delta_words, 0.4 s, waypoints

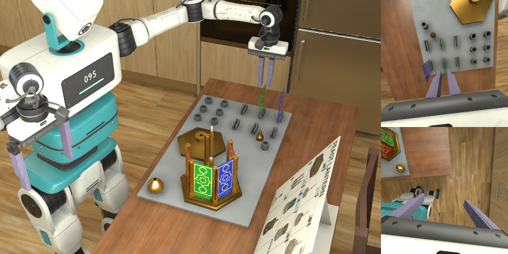R -360 830 917, 0 100 0, -57 0 -82, 128. L 258 967 1519, 0 100 0, -93 0 36, 18. Base. Camera 1997, -1 61 79, 100 1 0

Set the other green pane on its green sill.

R right 0 L left 1 down 36 near 1 B500500500
